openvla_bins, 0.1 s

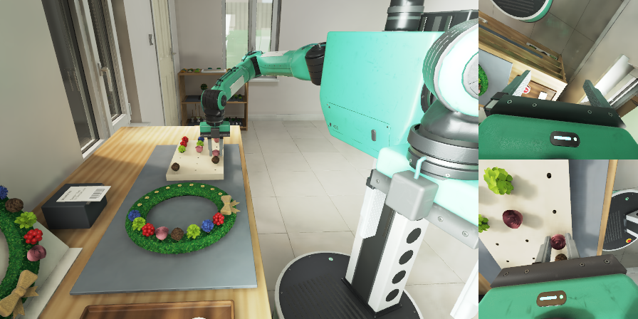R -92 -27 1061, 0 90 43, 100 -4 9, 28. L 191 114 304, 0 90 43, 35 40 -84, 110. Base. Camera 485, 1 -90 -43

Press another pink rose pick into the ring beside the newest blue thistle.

128 122 125 128 128 128 1 128 128 128 128 128 128 255 128 128 128
